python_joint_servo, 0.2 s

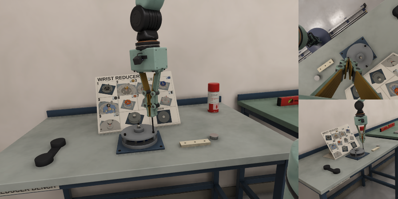R joints 54 27 128 0 25 80, 366 -460 147, 0 1 -100, 72 -69 -1, 4. Torso joints 153. Base. Camera 428 221 367, -8 -97 -25, -99 9 -6
arm.servo_j([0.941, 0.466, 2.238, 0.003, 0.444, 1.391])
arm.gripper.move(0.004)
torso.move(0.153)
base.move(0.000, 0.000, 0.000)

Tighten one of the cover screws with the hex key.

arm.servo_j([0.938, 0.468, 2.246, -0.008, 0.428, 1.727])
arm.gripper.move(0.000)
